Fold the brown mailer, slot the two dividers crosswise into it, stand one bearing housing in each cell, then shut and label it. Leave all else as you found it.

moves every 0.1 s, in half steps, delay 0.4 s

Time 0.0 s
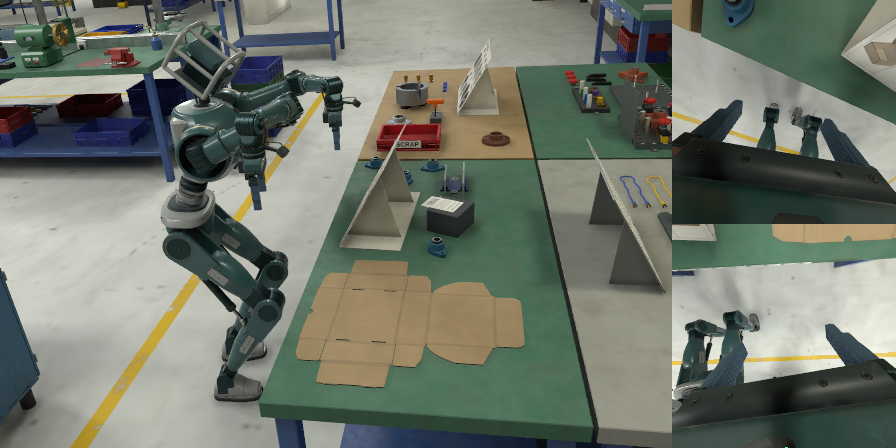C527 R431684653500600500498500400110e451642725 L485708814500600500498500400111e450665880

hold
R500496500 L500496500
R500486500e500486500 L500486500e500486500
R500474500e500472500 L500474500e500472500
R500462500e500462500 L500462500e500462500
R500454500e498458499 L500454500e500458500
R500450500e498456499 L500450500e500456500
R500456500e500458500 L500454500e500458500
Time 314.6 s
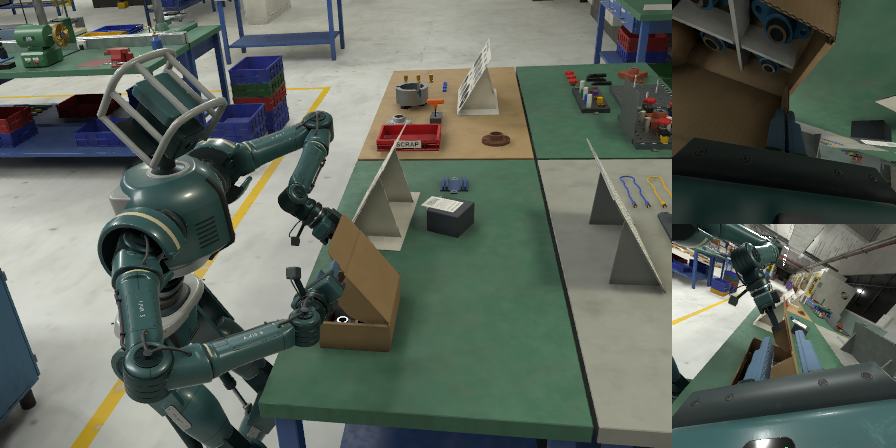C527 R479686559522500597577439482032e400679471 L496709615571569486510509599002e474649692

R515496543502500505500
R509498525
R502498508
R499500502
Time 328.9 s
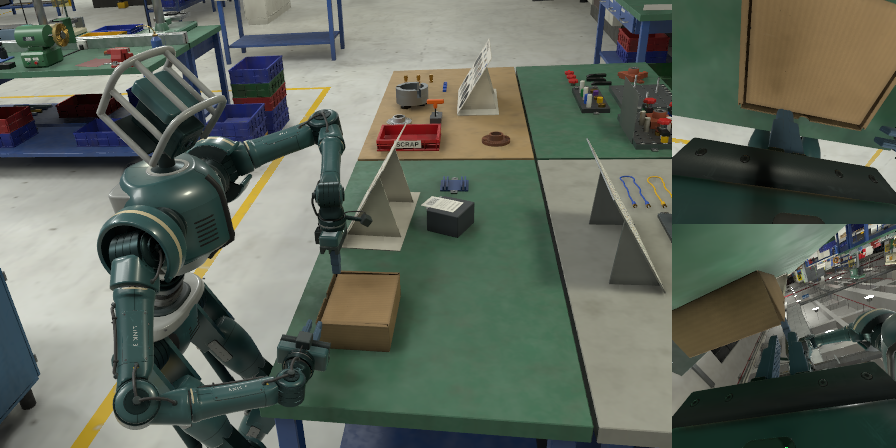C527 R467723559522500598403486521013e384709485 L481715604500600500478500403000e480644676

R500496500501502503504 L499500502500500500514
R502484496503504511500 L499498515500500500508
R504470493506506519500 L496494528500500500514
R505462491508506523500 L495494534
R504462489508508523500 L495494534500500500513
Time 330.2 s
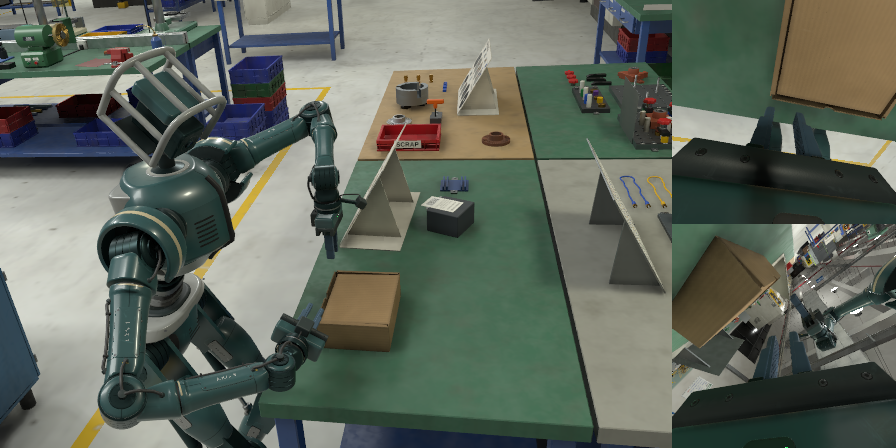C527 R469709555532499595415455528017e381700478 L479710617500600500477500403028e474641691

R517486494508508527500 L493494533502502501500
R517484494510508528500 L493494533500502500507
R518484492510510528500 L493494533
R521486491510510528503 L493494533500500500507
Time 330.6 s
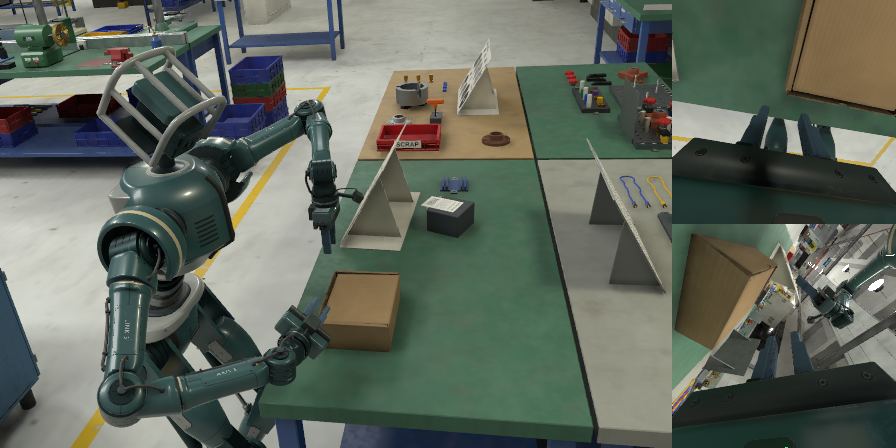C527 R473706554538500592430435529020e382697477 L477710624500600500477500403042e469642698

R524492493509508530500 L495494534
R527498497507508529503 L497496535500500500507
R530502496508510527500 L494496536
R530502496510510528500 L492496535502500501506
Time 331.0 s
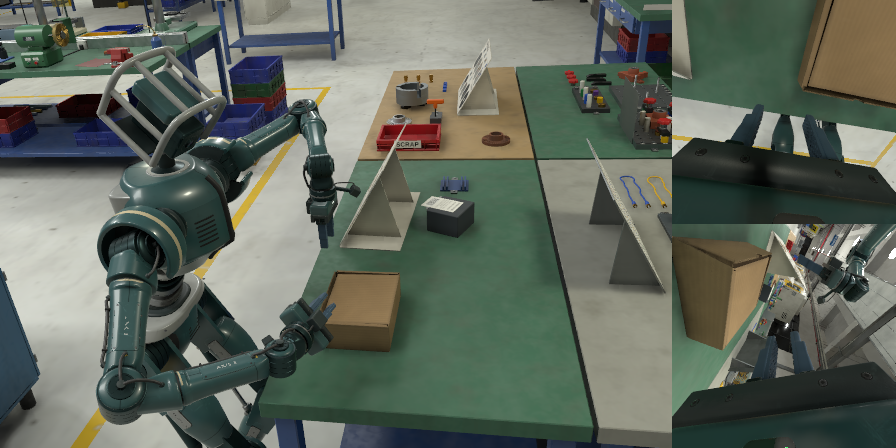C527 R477702552544503590447420528020e384693475 L476708632500600500476500403056e464644706

R530504496510508528500 L493496533
R528504495508508527500 L494496531500502500507
R528504495508508527505 L493494533
R530504496509510530503 L492494535501500498507
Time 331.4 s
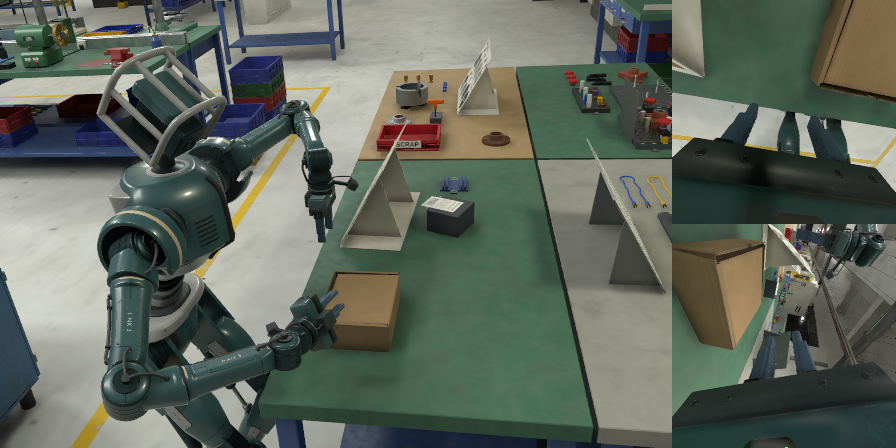C527 R483701551549507587468409525023e387690473 L474707639500600499476499403070e457646713

R530504496509510530500 L493494533
R525502496508508527500 L494496531
R515502497505506516500 L495498518
hold
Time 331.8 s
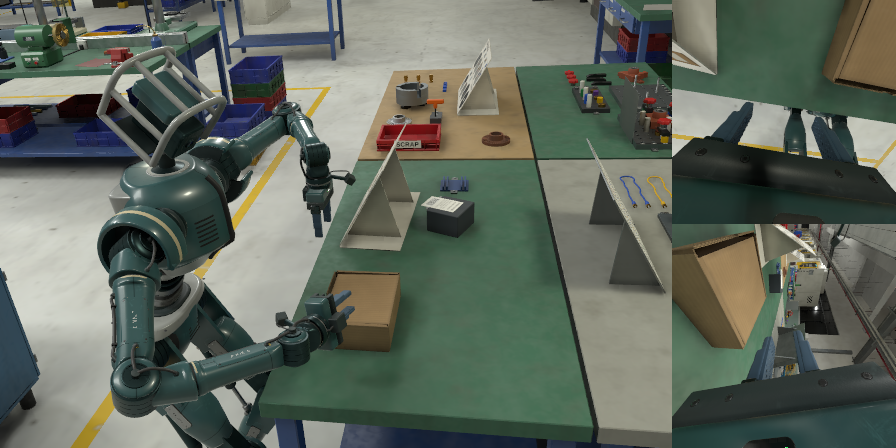C527 R489702550552512584490403520028e392688473 L473706647500600500475500403083e451649719

R500500500500500500500
L500500500
hold
B500502500
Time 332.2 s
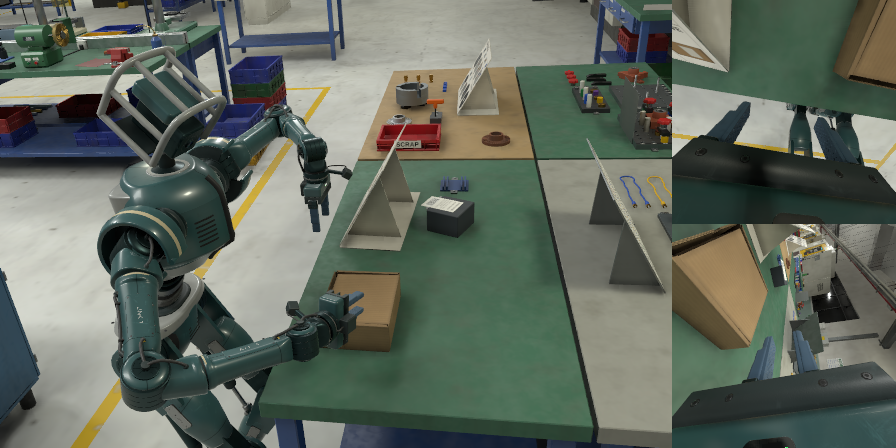C527 R495703549555517582510402514026e397685473 L472705653501600500475500403090e444651723

B500505501
B501508502
B501511502
B501514502
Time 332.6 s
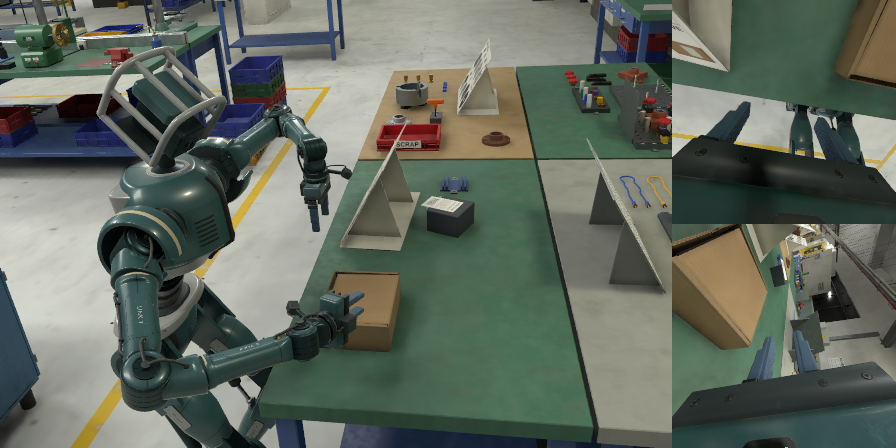C527 R495703549555517582510402514026e397685473 L471705653500600500475500403090e444651723

B501518503
B501521504
B501523504
B502525505
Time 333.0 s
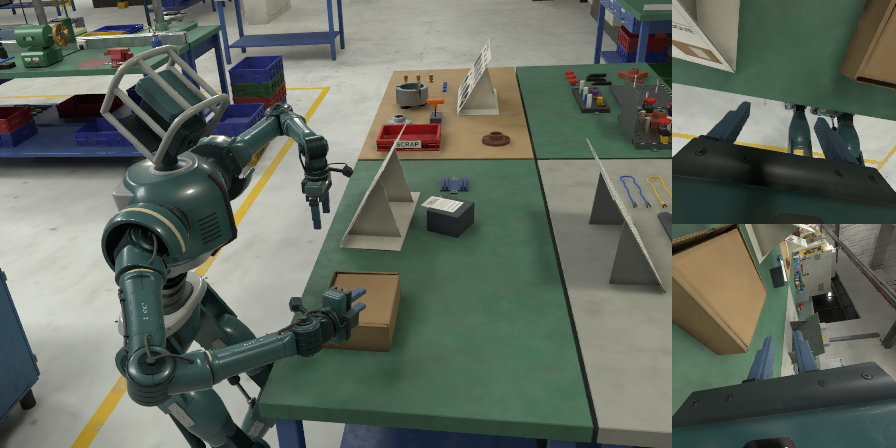C527 R496703553554517582510402514026e398685476 L472705657500600500476500403090e445651726

B502528505
B502531505
B502533506
B502534507
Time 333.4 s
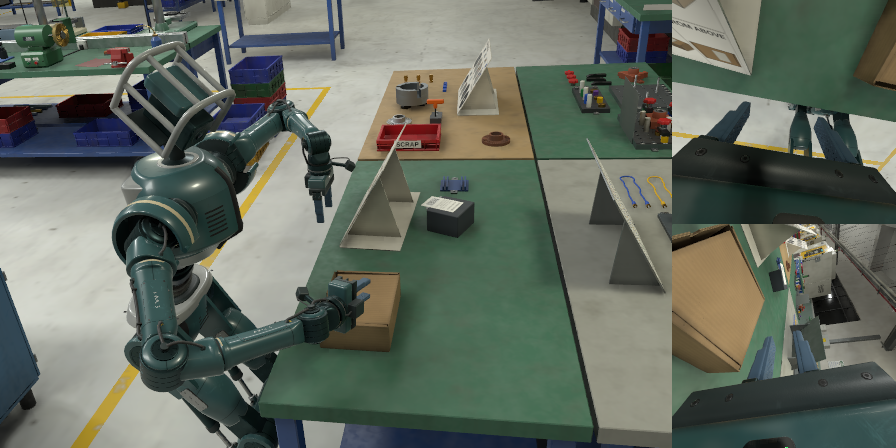C527 R499703564553517583509402515026e402685485 L474705667500600500477500403090e446651736

B502535506
B502536506
B502537507
B502538507
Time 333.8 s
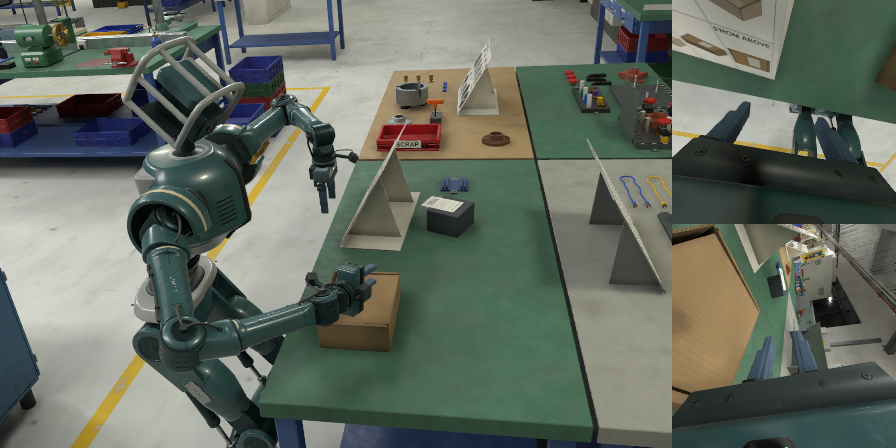C527 R504703579552517584509402515026e408685498 L477705682500600500479500402090e448651750

B503539507
B503539507
B502538507
B502537507
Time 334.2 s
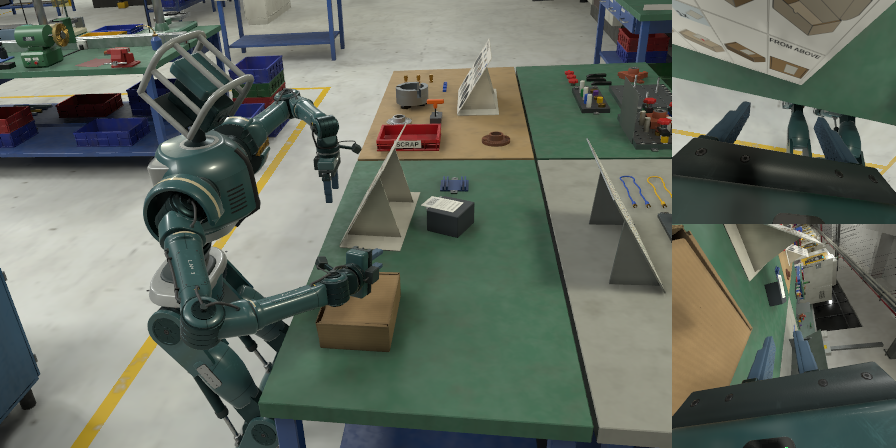C527 R509703597550517585509402515026e415685514 L480705700500600500481500402090e449651766

B502537507
B502536506
B502535506
B502532506
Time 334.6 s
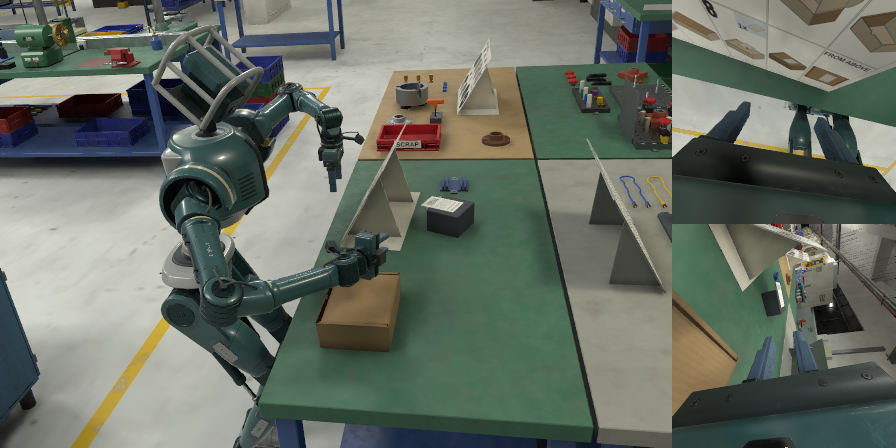C527 R514703617548517586508402515026e422685531 L483705718500600500483500402090e451651784

B502530506
B502529505
B502527504
B502524504
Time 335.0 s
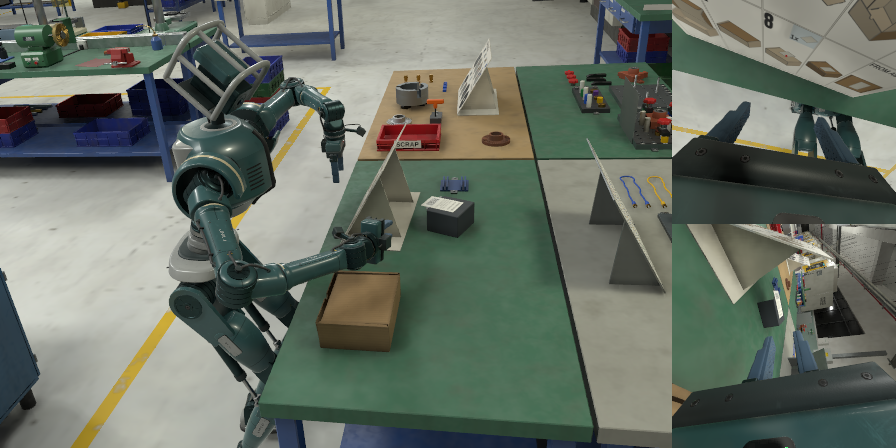C527 R519703635546517587508402515026e428685547 L485705735500600500485500401090e452651801

B501521504
B501518504
B501515503
B501512502
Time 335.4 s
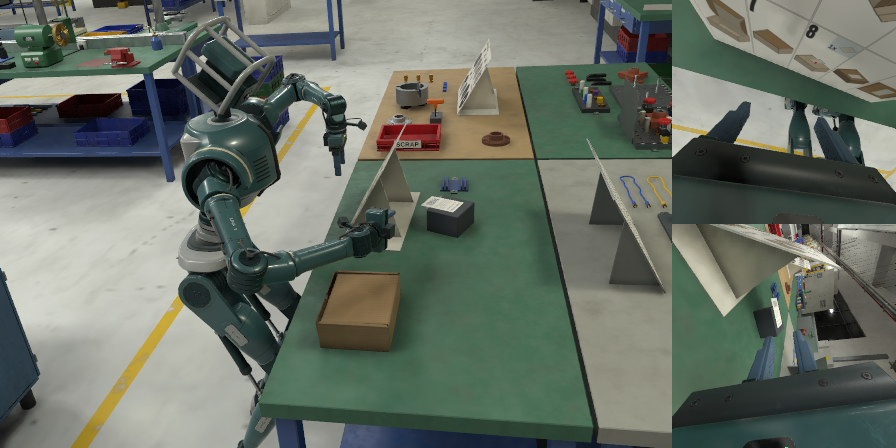C527 R522703648545517588508402515026e432685560 L487705749500600500486500401090e452651814

B501509501
B500506501
hold
hold
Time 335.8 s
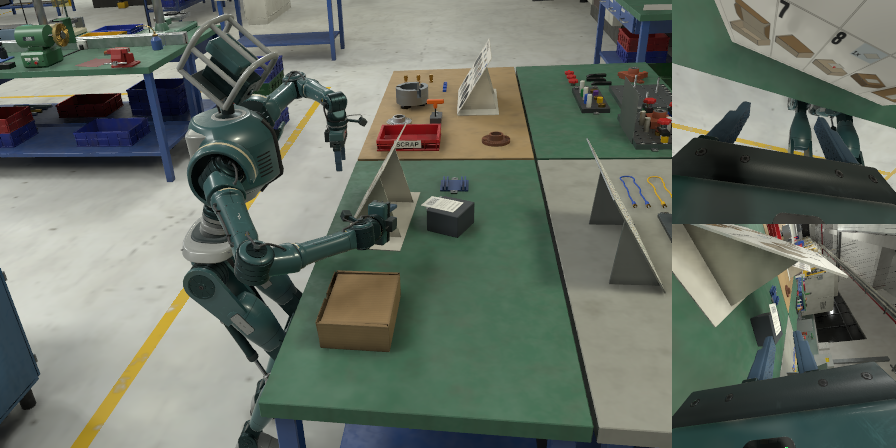C527 R524703657544517588508402516026e435685569 L488705757500600500487500401090e452651823

hold
hold
hold
hold
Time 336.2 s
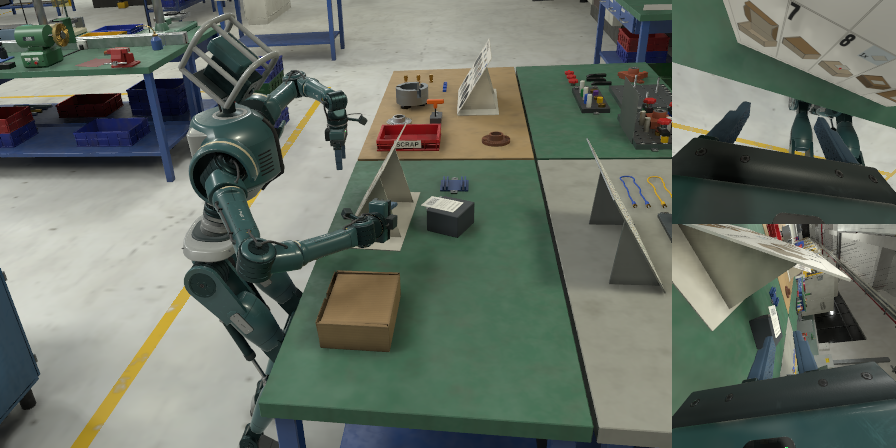C527 R524703660544517588508402516026e436685572 L488705759500600500487500401090e452651826

Re505486496
Re510470494
Re511464492
Re512464495
Re512466495
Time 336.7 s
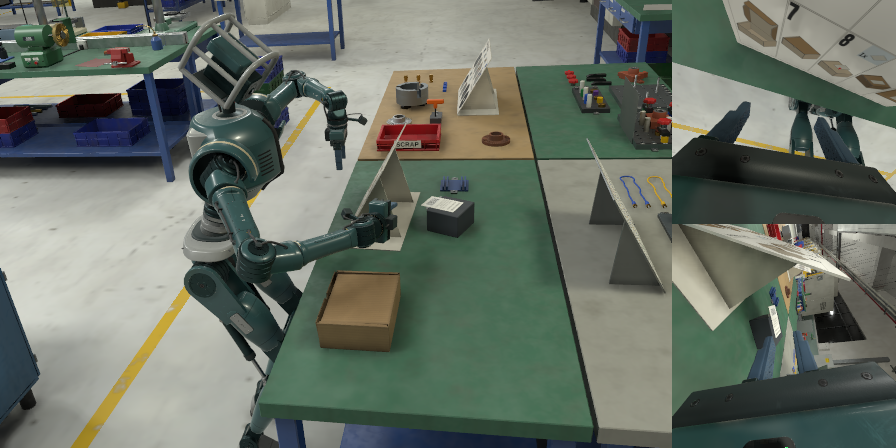C527 R524703659544517588508402515026e436685572 L488705759500600500487500401090e452651826

Re511466497
Re513468498
Re512468500
Re513470501
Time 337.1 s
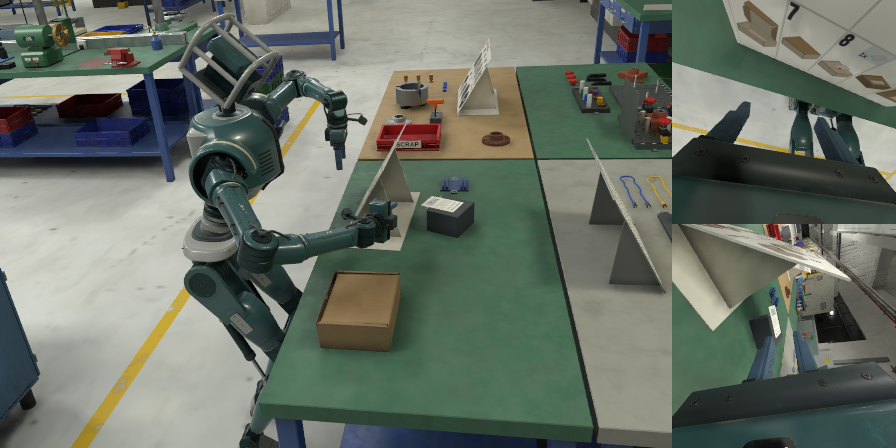C527 R524703659544517588508401515026e438678570 L488705759500600500487500401090e452651826

Re515466501
Re514468503
Re514464503
hold
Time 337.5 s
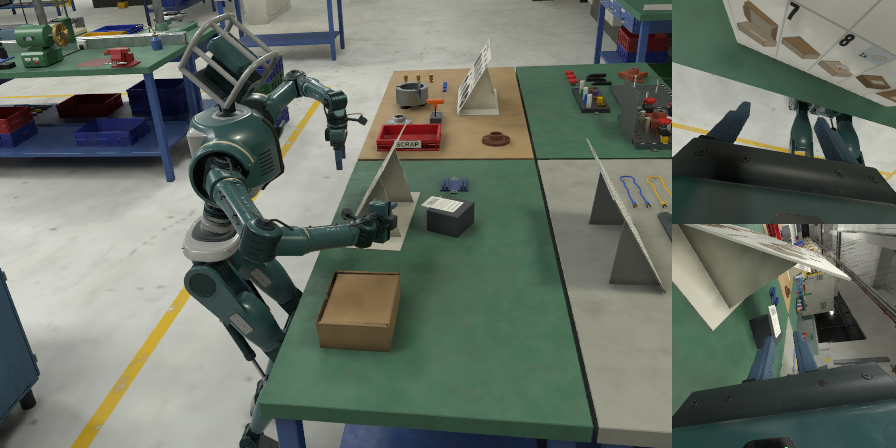C527 R524703659544517588508401515026e441671570 L488705759500600500487500401090e452651826

hold
hold
hold
R504502505
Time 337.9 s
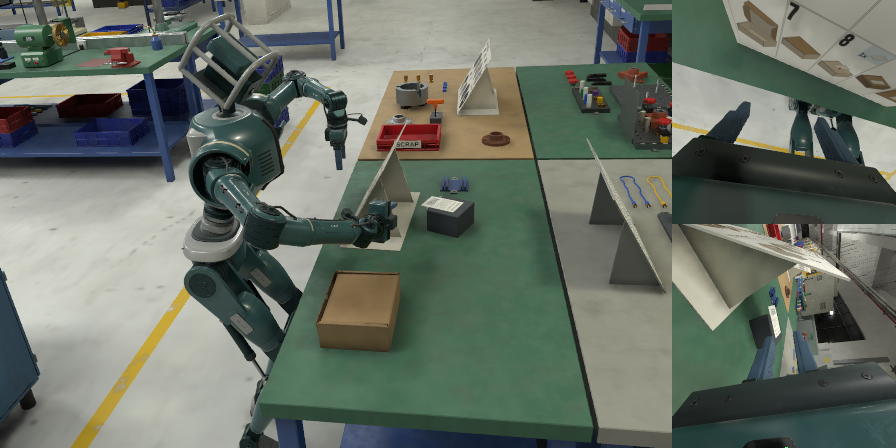C527 R524703659544517588508402516026e444663570 L488706759500600500487500401090e452651826

R519510528
R535520556500498500500
R543526567501498498500
R543528567503500499500
R540526563503500499500
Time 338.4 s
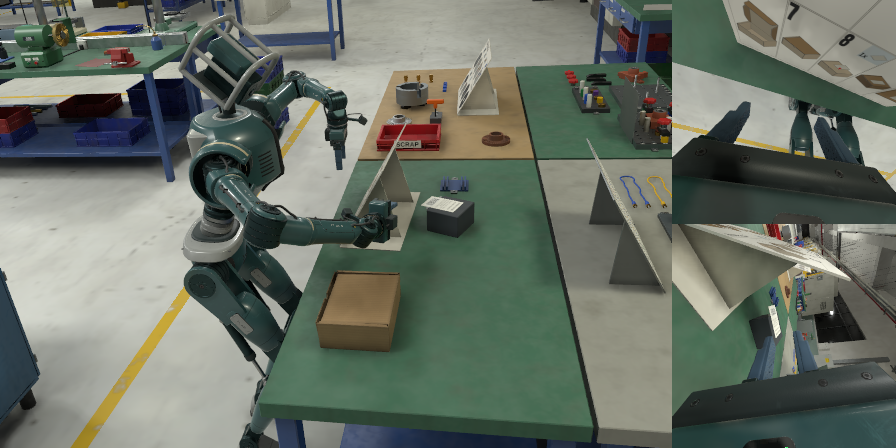C527 R524703660544517588508402515026e445663571 L488705759500600500487500401090e452652826

R541524562e552526551
R538532564503500499500
R532540566506500497500
R532546563506500497500
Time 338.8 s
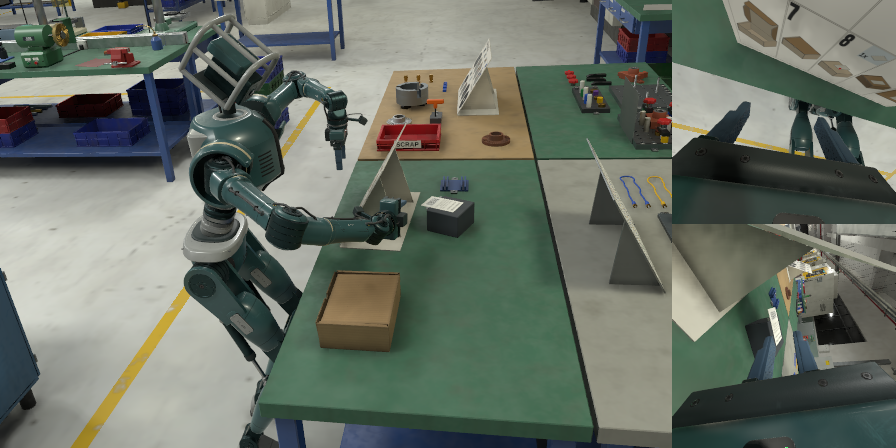C527 R533708673543516589507401515026e457670579 L488705759500600500487500401090e452652826

R532544559505500496500
R526536553504500497500
R518528546505502498500
R514522542
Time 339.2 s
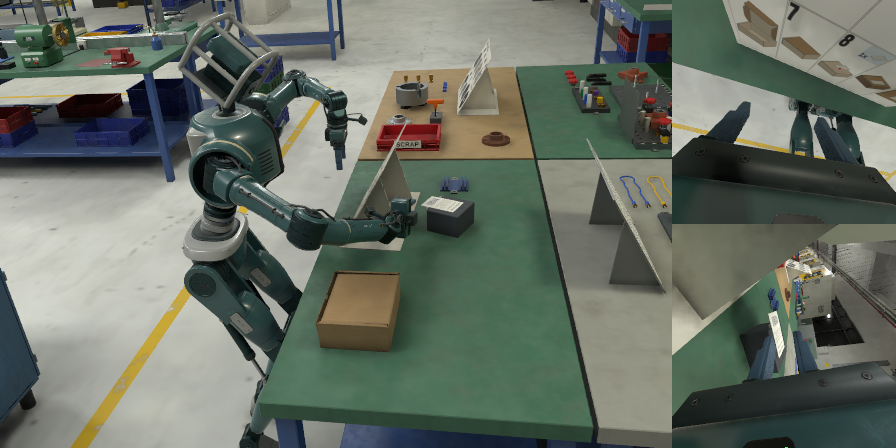C527 R541715688542513590506401512026e467678591 L488705759500600500487500401090e452651826

R511520538503500499500
R508510523503500499500
hold
hold
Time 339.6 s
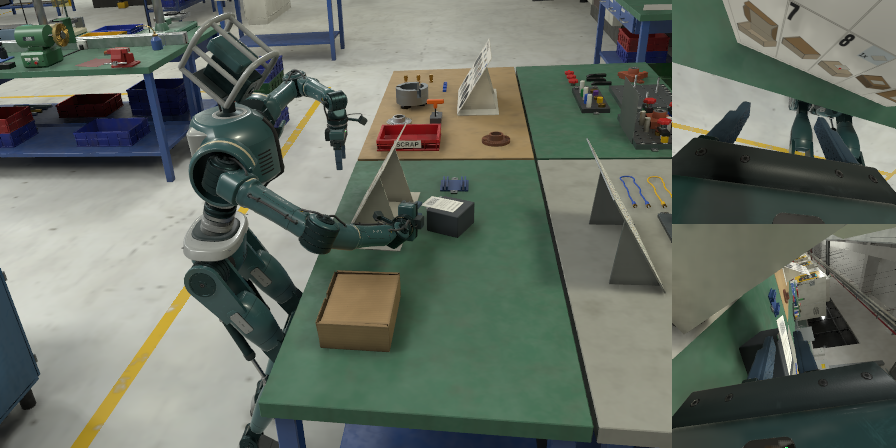C527 R547723700542509590504400508026e472688604 L488705759500600500487500401090e452651826

R498500499
R500502504500500500496
R504504518501500498500
R506506531504500497500
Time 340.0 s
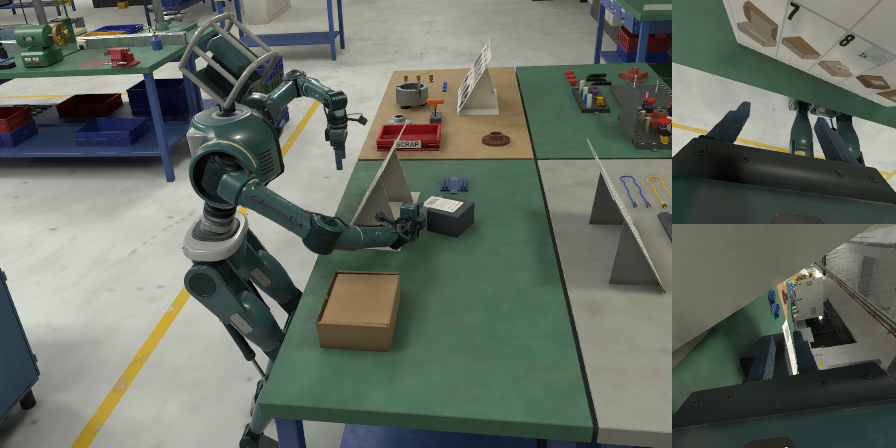C527 R548726705543507590503400506026e474692609 L488705759500600500487500401090e452651826

R508506532
R509502530500500500496
R512500527
R513500523
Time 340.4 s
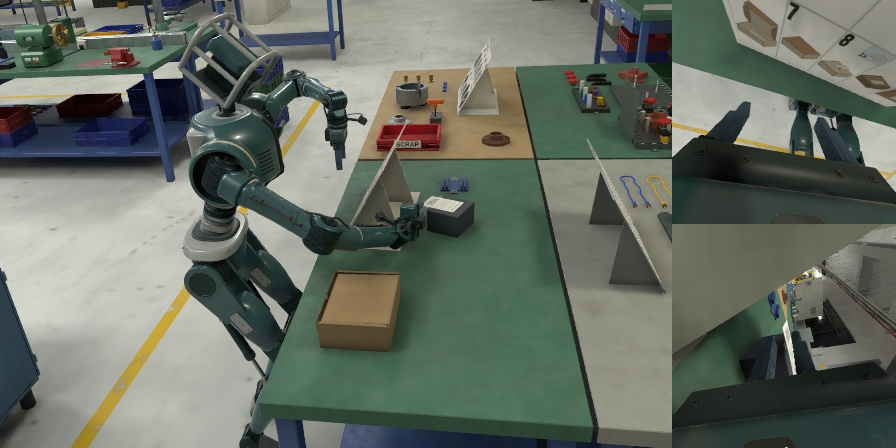C527 R549726706543506590503400506022e474692611 L488705759500600500487500401090e452651826

R508500514
R502500505
hold
hold
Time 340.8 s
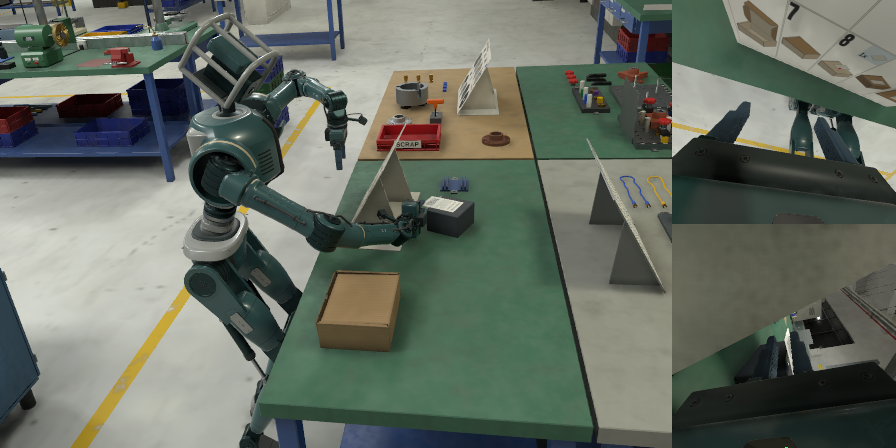C527 R551727713543505590502400505018e476694618 L488705759500600500487500401090e452651826

R504500497500500500495
R506498497500500500482
R505498498
hold
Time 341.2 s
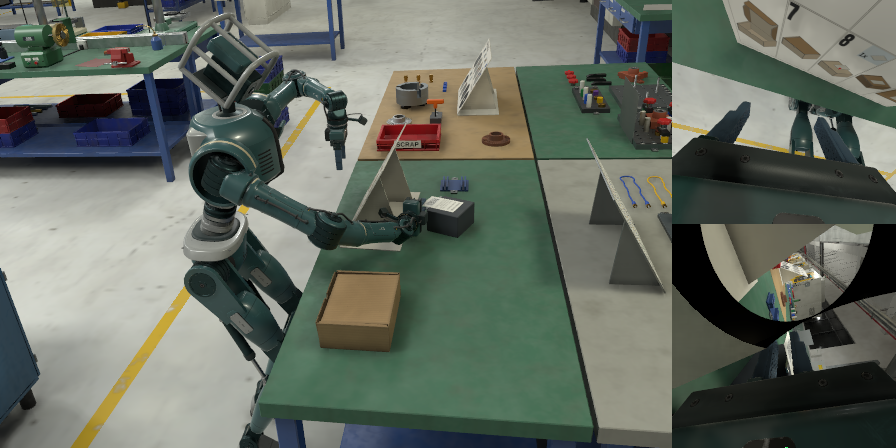C527 R551727715543505590502400505018e476694620 L488705759500600500487500401090e452651826

hold
hold
hold
R500496500
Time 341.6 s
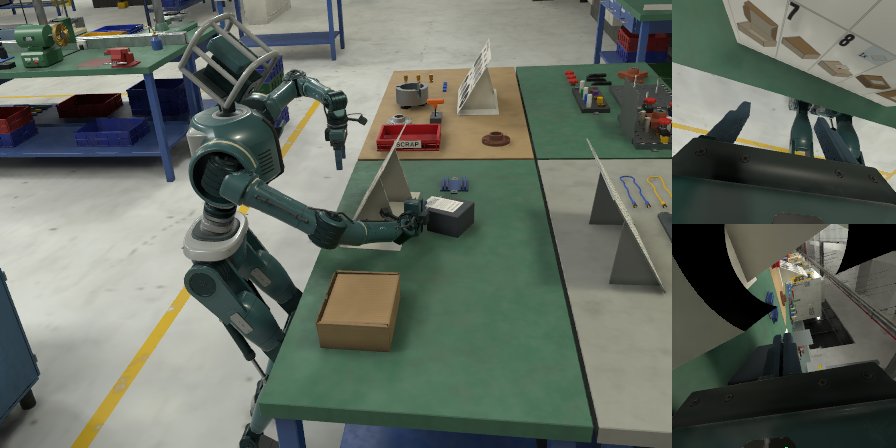C527 R552726714543505590502400505000e477694620 L488705759500600500487500401090e452651826

R500490500
R500486500
R498486499
R498486499
R500486500
